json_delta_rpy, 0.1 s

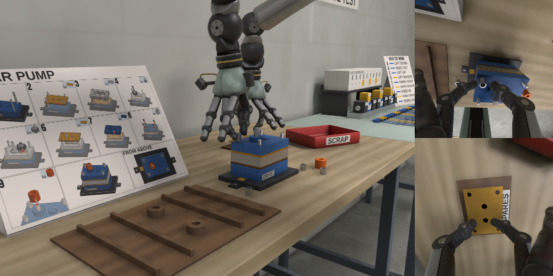R 644 -237 70, 0 1 -100, -100 1 0, 24, tips 0 -22 145, 23 103 129, 0 20 147, -23 102 129. L 477 51 118, -10 -10 -99, 9 -99 9, 22, tips 0 21 145, 23 -102 129, 0 -19 146, -23 -103 129. Base. Camera -32 737 287, 65 -73 -21, -75 -66 -1

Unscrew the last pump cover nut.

{"left": {"position": {"x": -0.7, "y": 0.3, "z": 0.1}, "rotation": {"roll": -1.0, "pitch": -1.4, "yaw": -12.1}}}
